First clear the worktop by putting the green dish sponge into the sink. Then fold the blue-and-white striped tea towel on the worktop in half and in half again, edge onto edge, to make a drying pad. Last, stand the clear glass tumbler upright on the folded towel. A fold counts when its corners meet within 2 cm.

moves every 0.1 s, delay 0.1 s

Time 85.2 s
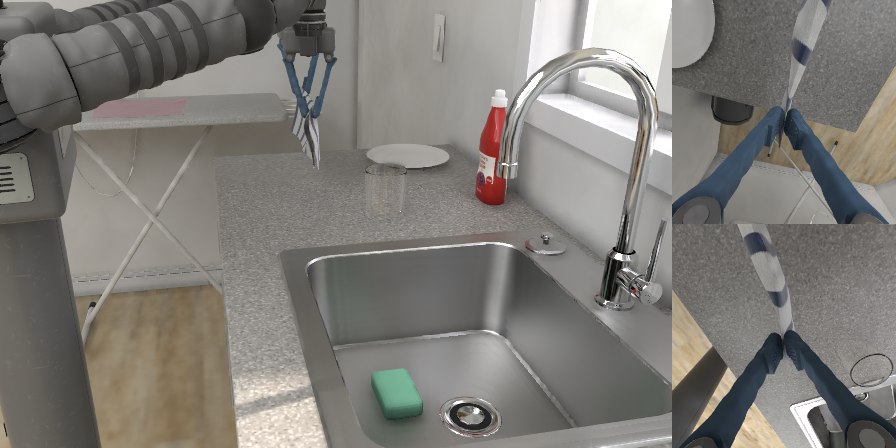C523 R490580567500600500600500493002e469526487 L482581624500600500406500466002e401535628

R495500503500523500500 L498500500500479500500
R495500503500523500500 L498500499500479500500
R495500504500523500500 L498500498500479500500
R495500504500523500500 L499500498500479500500
R495500504500523500500 L499500498500479500500
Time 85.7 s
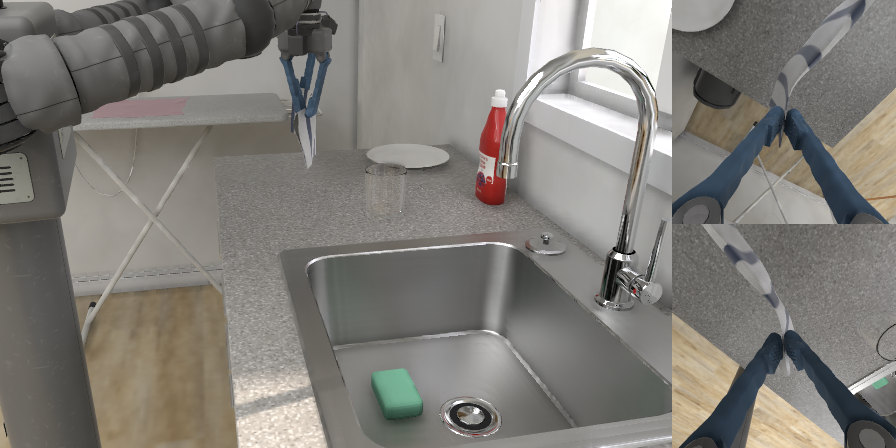C523 R488581569500600500592500460002e469527488 L482581623500600500422500438002e401537628

R494500505500522500500 L498500498500479500500
R494500505500522500500 L498500498500479500500
R495500505500523500500 L498500498500479500500
R495500505500523500500 L499500497500478500500
R495500505499523500500 L499500496500478500500
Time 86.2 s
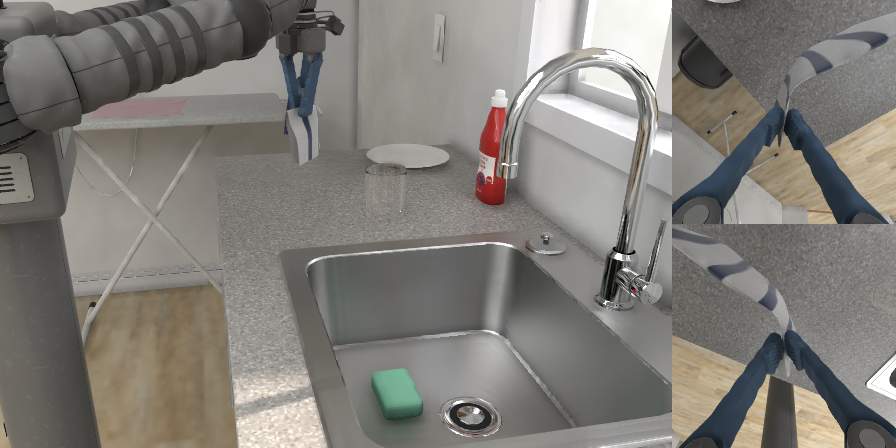C523 R485580571500600500573500431002e467528490 L481581622500600500445500417002e401538628

R495500506499523500500 L498500496500478500500e499499501
R495500506500523500500 L498500495499479500500e498496501
R495500506500523500500 L498500493497479501500
R495500508502523500500 L498500491494480501500
R494500510504523500500 L497500489492481501500
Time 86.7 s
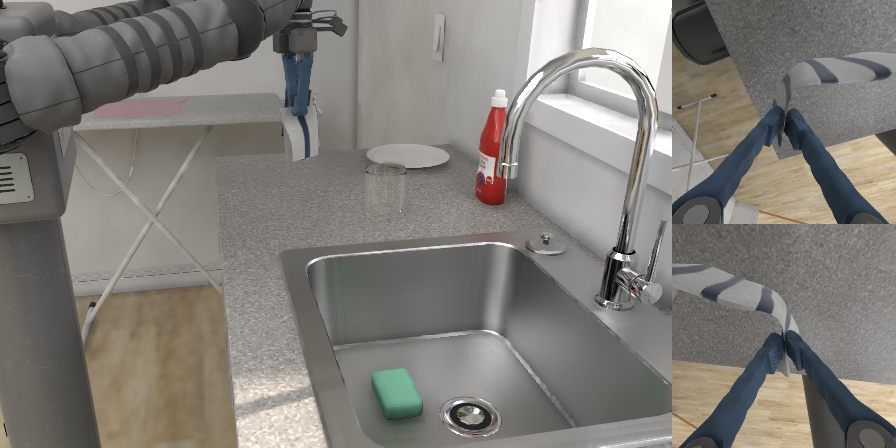C523 R483581573500600500545500411002e464529493 L480581620500600498474498404003e400538628

R494500512506522501500 L496500486488486501500
R494499514508521501500e507513496 L497500482485491501500
R493500518511518502500 L497500478482496501500
R493500522514514501500 L496501474480500500500
R493500527518509501500 L496503472481502500500
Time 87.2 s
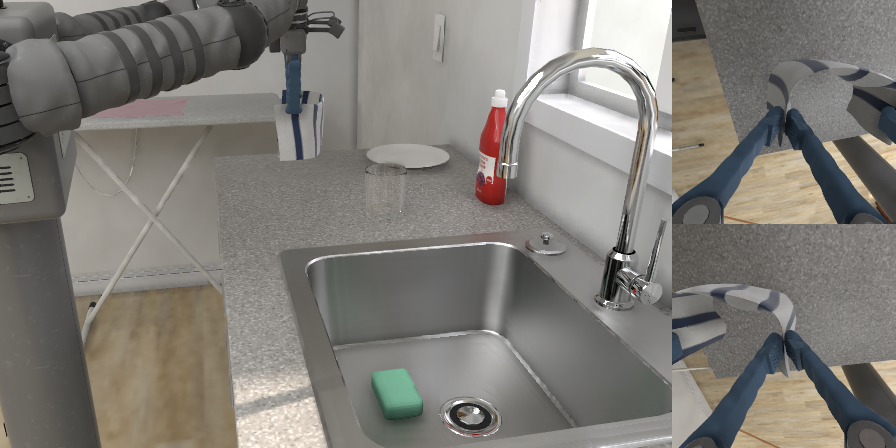C523 R480580579500600509515509402002e466533493 L479581613500598481493481402002e399542629

R494501530520505501500e515523485 L495506473483502500500
R494503530521503500500 L496513479492502500500
R495507526520502500500 L495519485501501500500
R494515517517501500500 L495524488507500500500
R495522506514500500500 L495525489509500500500
